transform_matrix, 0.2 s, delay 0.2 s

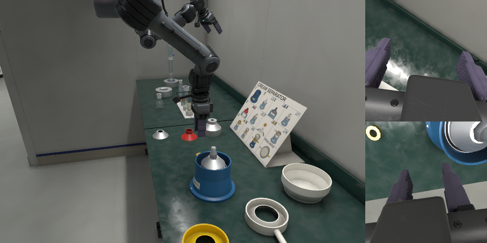R 265 -435 204, 0 -1 -100, -3 -100 1, 43. L 574 334 501, 61 25 -75, 40 -92 2, 94. Base. Camera 18 -1290 642, 19 89 -41, 98 -21 -2
right matrix: 1.000 -0.026 -0.001 0.265 -0.026 -1.000 -0.007 -0.435 -0.001 0.007 -1.000 0.204; gripper: 0.043
left matrix: 0.687 0.397 0.609 0.574 0.309 -0.918 0.249 0.334 0.658 0.017 -0.753 0.501; gripper: 0.094
base: 0.000 0.000 0.000

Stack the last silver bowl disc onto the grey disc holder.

right matrix: 1.000 0.005 0.002 0.243 0.005 -1.000 -0.004 -0.357 0.002 0.004 -1.000 0.188
